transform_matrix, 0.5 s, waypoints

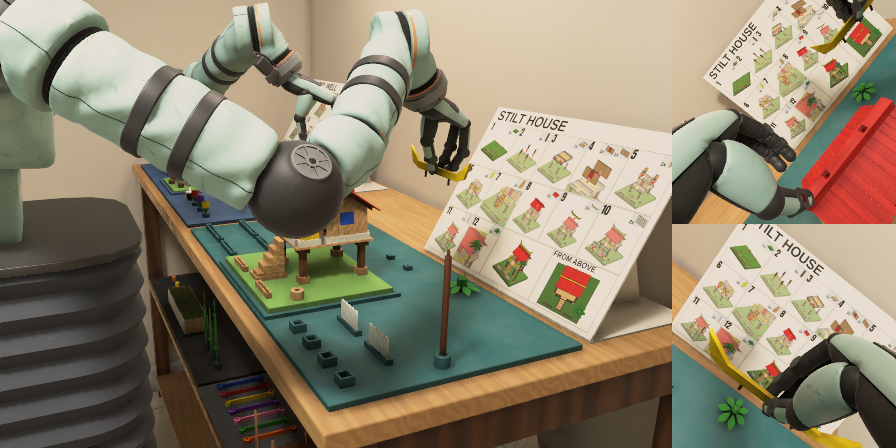R 577 -150 213, 1 21 -98, 100 -1 1, 0, tips 13 32 104, 17 45 105, 3 45 105. L 479 52 224, 1 -4 -100, -98 17 -1, 28, tips 13 -19 105, 18 -60 105, 4 -59 106. Base. Camera 77 -902 388, 40 87 -28, 91 -41 0
right matrix: 0.006 1.000 0.012 0.577 0.978 -0.009 0.207 -0.150 0.207 0.010 -0.978 0.213; gripper: 0.000; thumb: 0.013 0.032 0.104; index: 0.017 0.045 0.105; middle: 0.003 0.045 0.105
left matrix: -0.175 -0.984 0.007 0.479 -0.984 0.175 -0.039 0.052 0.037 -0.013 -0.999 0.224; gripper: 0.028; thumb: 0.013 -0.019 0.105; index: 0.018 -0.060 0.105; middle: 0.004 -0.059 0.106
base: 0.000 0.000 0.000

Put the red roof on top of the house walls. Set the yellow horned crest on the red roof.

right matrix: 0.002 1.000 0.010 0.546 0.978 -0.004 0.211 -0.095 0.211 0.010 -0.978 0.223; thumb: 0.013 0.039 0.102; index: 0.017 0.040 0.103; middle: 0.003 0.042 0.104
left matrix: -0.469 -0.882 -0.054 0.474 -0.868 0.471 -0.154 0.114 0.161 -0.025 -0.987 0.232; index: 0.018 -0.059 0.105; middle: 0.004 -0.060 0.106
